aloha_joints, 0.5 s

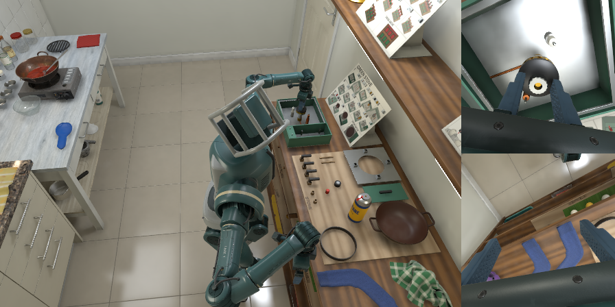R joints 42 95 -12 130 -67 110 -138, 271 -366 297, 0 0 -100, 0 100 0, 110. L joints 115 101 -116 78 -95 88 140, 289 666 121, 0 0 -100, 32 95 1, 36. Torso joints 431. Base. Camera 139 -852 1390, -12 65 -75, 99 16 -1
[2.011, 1.763, -2.021, 1.370, -1.650, 1.532, 2.444, 0.33, 0.732, 1.650, -0.211, 2.268, -1.171, 1.922, -2.409, 1.00, 0.431, 0.000, 0.000, 0.000]

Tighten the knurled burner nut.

[1.983, 1.758, -2.002, 1.360, -1.634, 1.529, 2.749, 0.33, 0.732, 1.650, -0.212, 2.268, -1.171, 1.922, -2.410, 1.00, 0.431, 0.000, 0.000, 0.000]
